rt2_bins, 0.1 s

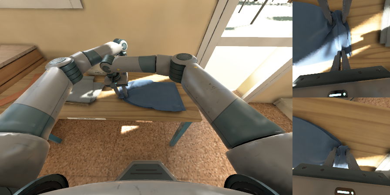R 596 167 17, 11 -6 -99, -1 100 -6, 39. L 732 164 27, -17 0 -99, -1 100 0, 6. Base. Head 0 49. Camera 133 2 527, 66 0 -75, 0 -100 0

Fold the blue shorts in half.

0 128 126 128 126 128 128 197 128 128 128 128 128 128 245 128 128 128 128 128
